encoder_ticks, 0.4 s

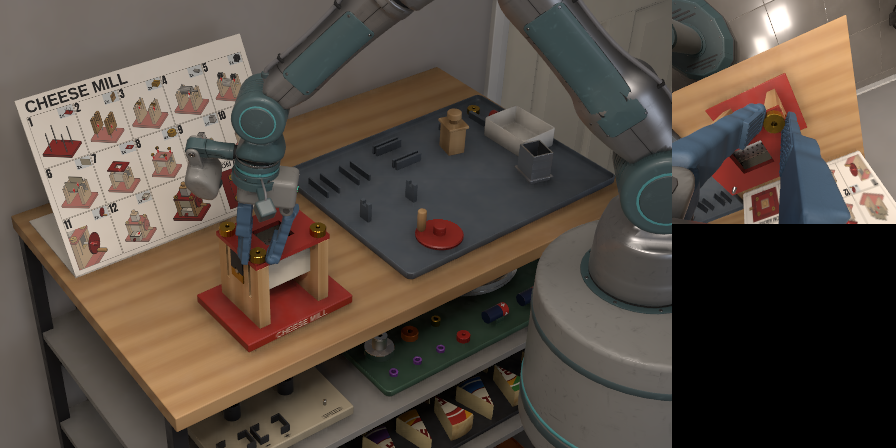R joints -50 34 103 0 37 87, 396 439 153, 7 8 -99, 60 79 10, 24. Torso joints 269. Base. Camera -759 1073 1165, 67 -46 -59, -56 -83 1
1478,2434,3224,2049,2464,3042,24,269,0,0,2048

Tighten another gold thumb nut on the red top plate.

1471,2436,3218,1998,2477,3416,0,269,0,0,2048
